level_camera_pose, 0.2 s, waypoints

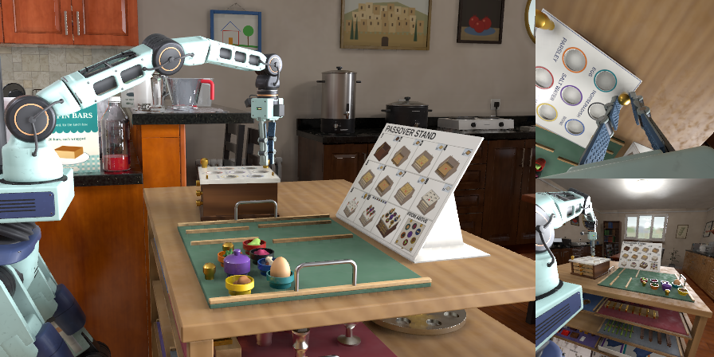R -1 228 1664, 0 100 0, 51 0 86, 23. Base. Camera 376, 0 17 98, 100 -1 0
R500557666500600500551500586023 B500500500

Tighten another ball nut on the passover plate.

R500557667500600500584500554000
